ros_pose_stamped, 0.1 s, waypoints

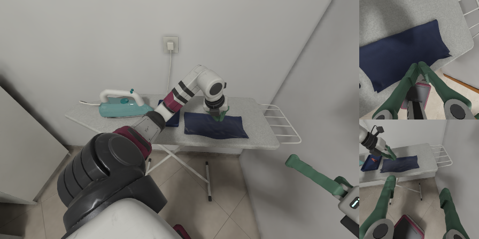R 411 -41 1096, 62 57 -55, 48 -82 -31, 100. L 513 266 979, 41 -7 -91, 49 -82 28, 0. Camera 103 62 1386, 47 53 -70, 75 -66 0
right_pose: {position: {x: 0.4109, y: -0.0412, z: 1.0964}, orientation: {x: -0.866, y: -0.159, z: -0.402, w: 0.253}}
right_gripper: {position: 0.1000}
left_pose: {position: {x: 0.5128, y: 0.2665, z: 0.9787}, orientation: {x: 0.935, y: 0.284, z: 0.193, w: 0.094}}
left_gripper: {position: 0.0000}

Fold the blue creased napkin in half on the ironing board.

right_pose: {position: {x: 0.4117, y: -0.0416, z: 1.0961}, orientation: {x: -0.868, y: -0.156, z: -0.397, w: 0.253}}
left_pose: {position: {x: 0.5881, y: 0.2477, z: 0.9500}, orientation: {x: 0.955, y: 0.249, z: 0.152, w: 0.061}}
